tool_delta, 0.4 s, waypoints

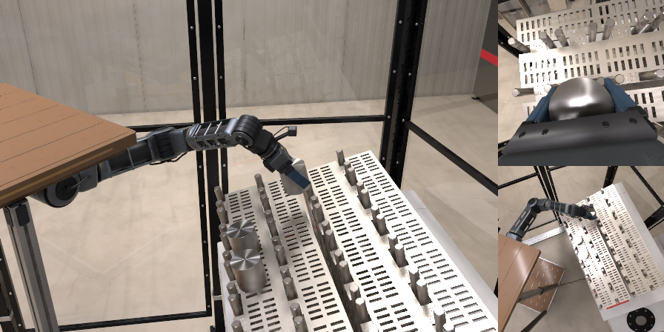R 145 764 1371, 70 71 10, 16 -1 -99, 84. Camera 2007, 0 47 88, 100 1 0

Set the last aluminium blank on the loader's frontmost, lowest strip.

R353493430500499500490
